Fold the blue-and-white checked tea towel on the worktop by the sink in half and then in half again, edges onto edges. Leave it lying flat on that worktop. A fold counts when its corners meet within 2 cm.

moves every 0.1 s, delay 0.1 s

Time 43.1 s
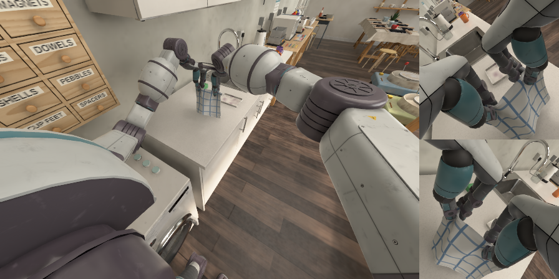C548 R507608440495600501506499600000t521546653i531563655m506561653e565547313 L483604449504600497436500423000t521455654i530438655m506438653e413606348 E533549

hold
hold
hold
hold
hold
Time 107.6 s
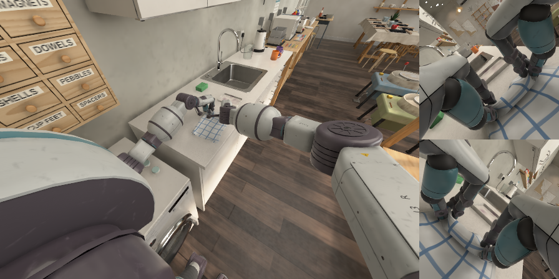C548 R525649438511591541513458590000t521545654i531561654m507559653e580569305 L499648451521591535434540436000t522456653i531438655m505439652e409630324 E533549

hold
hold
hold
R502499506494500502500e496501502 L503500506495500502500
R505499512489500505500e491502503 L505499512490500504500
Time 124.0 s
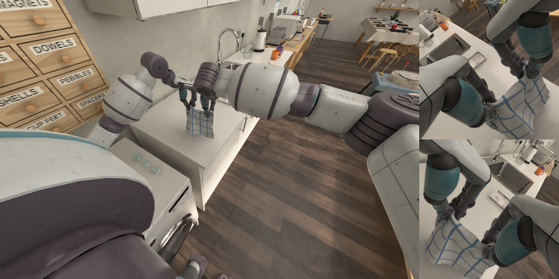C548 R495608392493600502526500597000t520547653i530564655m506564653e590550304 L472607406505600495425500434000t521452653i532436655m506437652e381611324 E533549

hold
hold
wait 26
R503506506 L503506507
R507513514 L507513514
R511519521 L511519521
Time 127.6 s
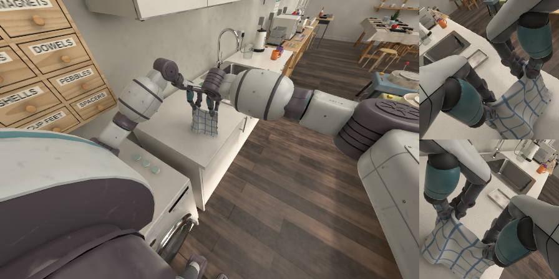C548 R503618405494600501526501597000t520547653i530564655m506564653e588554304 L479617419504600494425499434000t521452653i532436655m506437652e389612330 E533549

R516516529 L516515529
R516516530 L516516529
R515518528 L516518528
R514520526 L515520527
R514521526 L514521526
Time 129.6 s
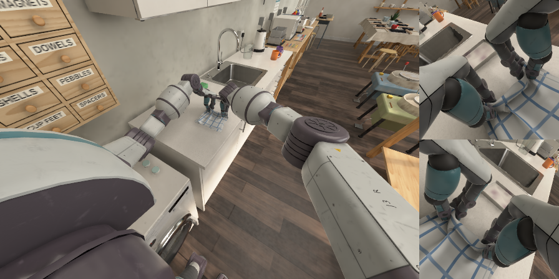C548 R522648440494600502526500597000t520547653i530564655m506564653e564570310 L498647454505600495425500434000t521452653i532436655m506437652e421614345 E533549

R500490499 L499490500
R500479499 L498479500
R501467499 L498466500
R500462497 L498462499
R500459497e513482500 L497459499
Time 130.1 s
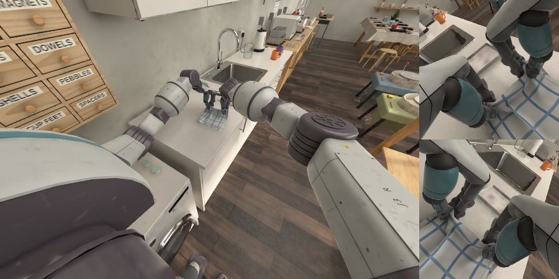C548 R522640440494600502526499597000t520547653i530564655m506564653e567566310 L497640454505600495425500434000t521452653i532436655m506437652e420612346 E533549

R501458498 L496459500
R500460497 L496458500
R500459498 L496458500
R501459498 L497458499
R501460497 L497461499
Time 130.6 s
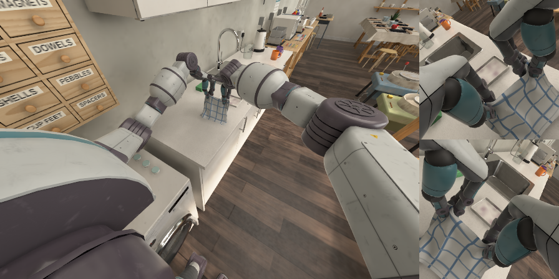C548 R521620439493600503526499597000t520547653i530564655m506564653e572556310 L496618453505600495425500434000t521452653i532436655m506437652e418605351 E533549

R501466497 L497466500
R501475498 L497474501
R502487500 L497486501
Rm501493497 L498496501
hold
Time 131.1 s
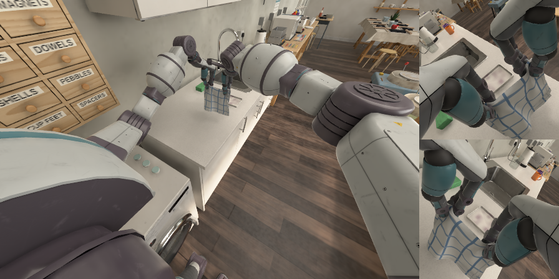C548 R521604438493600502526499597000t520547653i531564655m506564653e574548310 L495604453505600495425500434000t521452653i532436656m506437652e419599355 E533549

hold
hold
hold
L498500501
hold
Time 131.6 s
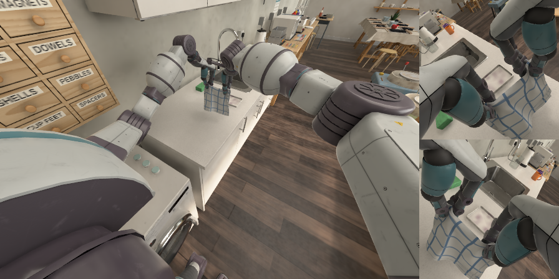C548 R521604438493600502526500597000t520547653i531564655m506564653e574547310 L495603453505600495425500434000t521452653i532436656m506437652e419599355 E533549

hold
hold
hold
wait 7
R500510496502500498500 L497509497503500499500
R497519491505500497500 L494519492505500497500
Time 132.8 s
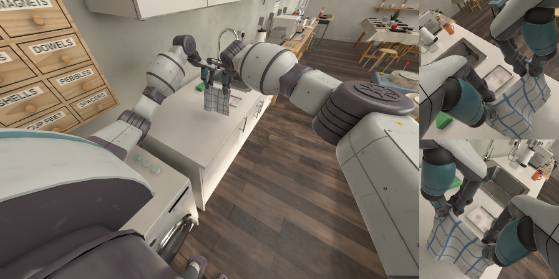C548 R521604438493600502526500597000t520547653i531565655m506564653e574547310 L495603453505600495425500434000t521452653i532435656m506437652e419599355 E533549

R491528482508500495500 L489529483508500495500e475532471
R487528476510500494500m500493496e521516491 L485529476509500494500
R483526469508500495500 L482526469508500495500
R482522465505500497500 L480521465506500497500
R481516463e513514492 L479516463
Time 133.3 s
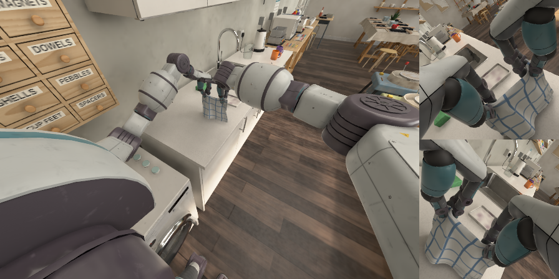C548 R516616429501599515526485595000t520548653i531565655m506564653e582553307 L490615444512599507426514434000t521452653i532435656m506437652e406613340 E533549

R481516462e510526491 L479515462
R480515463e508526492 L479515463
R481515464e506518494 L479516464
R481517465498500500500 L479518465498501501500
R481520465497500501500 L479520466496501501500e478508470
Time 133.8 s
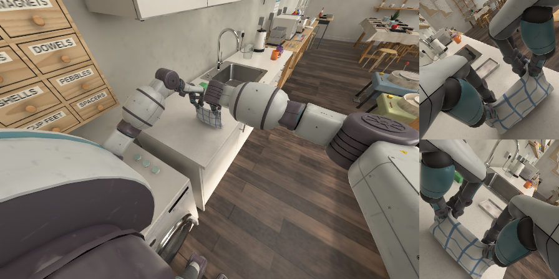C548 R506623411502598517526483595000t520548653i531565655m506564653e588563303 L480622426513599511426517434000t521452653i532435656m506437652e389619323 E533549

R482522467496500502500 L480522467495500502500e481507472
R483525468494500502500 L481525468494500503500e483505473
R485526470493500503500 L482526470494500504500
R485527471493500503500e497528493 L483528472493500504500
R486530473493500503500e496541490 L484531472493500504500
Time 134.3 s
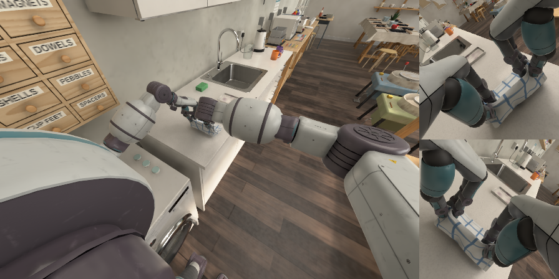C548 R496634394498599511526490596000t520548653i531565655m506564653e588570301 L471633409510599504426510434000t521452653i532435656m506437652e380623309 E533549

R487529475494500503500e496536491 L485529475494501503500
R490522482496500502500e497520493 L488522481496501502500
R493518486497500501500 L491518486497500502500
R496511492 L495511493
hold
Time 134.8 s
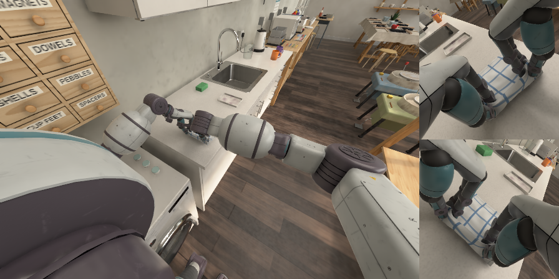C548 R490646383494600503526499596000t520548653i531565655m506564653e586584297 L464645397506600496425501433000t521452653i532435656m506437652e375624299 E533549

R501501500
hold
L499501500
R501499501 L499499500
R502492502 L500492502
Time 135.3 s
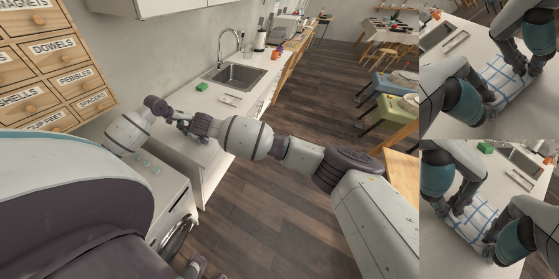C548 R489648382493600502527499596000t520548653i531565655m506564653e586584297 L464646396505600495426500433000t521452653i532435656m506437652e374624298 E533549

R503483505 L501483505
R505473507 L503474507
R505467507 L503468507
R504463505 L502463507
R503461504e503481505 L501461505
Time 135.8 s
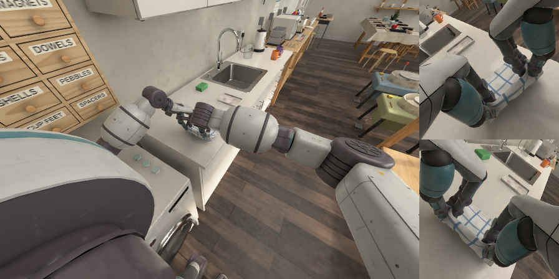C548 R491636384493600503527499596000t520548653i531565655m506564653e587579298 L465635399505600495426501433000t521452653i532435656m506437652e374621304 E533549

R502461503e503482505 L500461504
R502461502e503481505 L500462503
R501462500e503473506 L499462502
R501463500e504461507 L499463500
R500469498e503464506 L498469499
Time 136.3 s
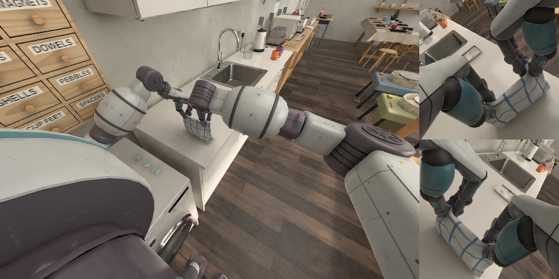C548 R491617385493600503527499596000t521548653i531565655m506564653e589568301 L466615400505600495426501433000t521452653i532435656m506437652e373613313 E533549

R499477498 L497477498
R499488498 L498488499
R501495500
hold
hold
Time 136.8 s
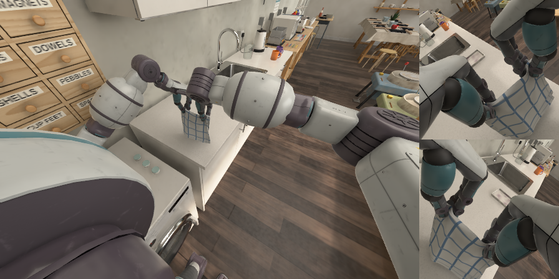C548 R491609384493600502527499596000t521548653i531565656m506564653e590558303 L466607399505600495425500433000t521452653i532435656m506437652e372609317 E533549

hold
hold
hold
hold
hold
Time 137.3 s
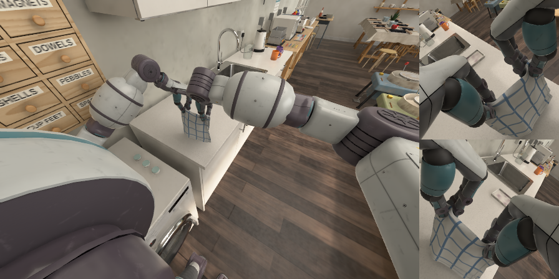C548 R491608384493600502527499596000t521548653i531565656m506564653e590558303 L466607399505600495425500433000t521452653i532435656m506437652e372609317 E533549

hold
hold
hold
hold
hold
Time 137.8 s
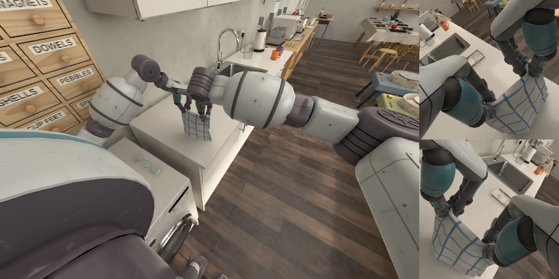C548 R491608384493600502527499596000t521548653i531565656m506564653e590558303 L466607399505600495425500433000t521452653i532435656m506437652e372609317 E533549

hold
hold
hold
hold
hold
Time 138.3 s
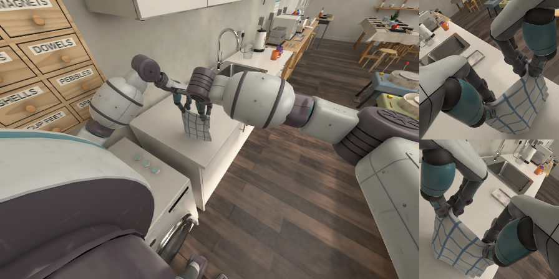C548 R491608384493600502527499596000t521548653i531565656m506564653e590558303 L466607399505600495425500433000t521452653i532435656m506437652e372609317 E533549

hold
hold
hold
hold
hold
